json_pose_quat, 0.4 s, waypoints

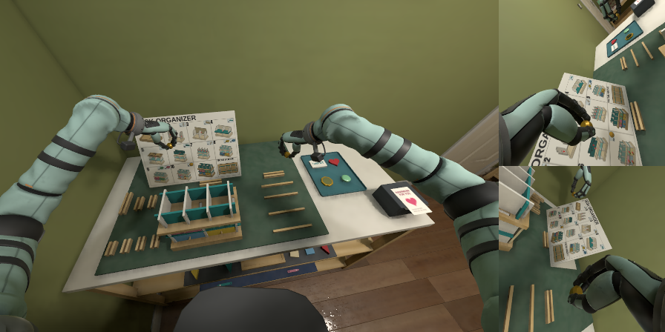R 538 -108 1046, 16 1 -99, 58 81 10, 12, tips 13 25 104, 18 49 105, 3 50 105. L 547 292 1066, 16 0 -99, -74 67 -12, 11, tips 13 -27 104, 18 -49 105, 4 -52 105. Base. Camera 113 3 1429, 69 3 -73, 4 -100 0
{"right": {"position": [0.538, -0.108, 1.046], "rotation": [0.076, 0.308, 0.948, 0.030], "gripper": 0.012, "thumb": [0.013, 0.025, 0.104], "index": [0.018, 0.049, 0.105], "middle": [0.003, 0.050, 0.105]}, "left": {"position": [0.547, 0.292, 1.066], "rotation": [0.073, -0.407, 0.910, -0.031], "gripper": 0.011, "thumb": [0.013, -0.027, 0.104], "index": [0.018, -0.049, 0.105], "middle": [0.004, -0.052, 0.105]}, "base": [0.000, 0.000, 0.000]}

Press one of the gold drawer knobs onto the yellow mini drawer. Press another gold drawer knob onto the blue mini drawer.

{"right": {"position": [0.530, -0.110, 1.044], "rotation": [0.081, 0.302, 0.950, 0.027], "gripper": 0.000, "thumb": [0.015, 0.039, 0.100], "index": [0.017, 0.039, 0.101], "middle": [0.004, 0.046, 0.103]}, "left": {"position": [0.542, 0.270, 1.066], "rotation": [0.079, -0.383, 0.920, -0.036], "gripper": 0.000, "thumb": [0.013, -0.040, 0.100], "index": [0.017, -0.042, 0.102], "middle": [0.004, -0.045, 0.102]}}
